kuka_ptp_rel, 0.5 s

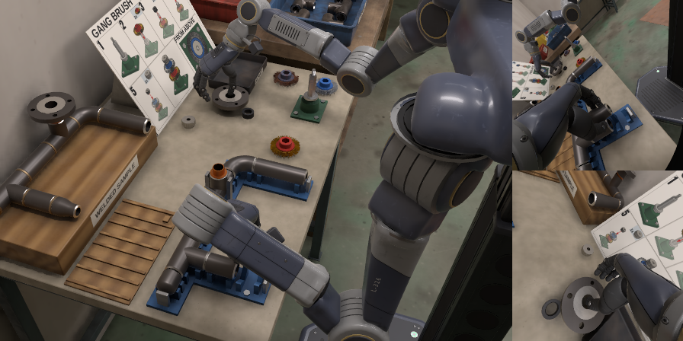R joints 35 43 -25 60 41 -77 -50, 591 -323 46, -6 -4 -100, 81 58 -7, 48, tips 15 15 124, 21 78 125, 4 78 125, -12 80 122, -28 81 109. L joints 58 20 -50 108 59 -116 -73, 346 178 97, -1 0 -100, 5 100 0, 28, tips 15 -26 124, 23 -67 125, 5 -70 125, -10 -43 55, -22 -42 51. Torso joints 631. Base. Camera 145 749 880, 21 -69 -69, -95 -32 2

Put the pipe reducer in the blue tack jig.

R: GRIP(48.2)
L: PTP_REL {A1 13.35, A2 -5.36, A3 -9.86, A4 0.58, A5 -4.00, A6 0.38, A7 -6.51}
L: GRIP(13.0)
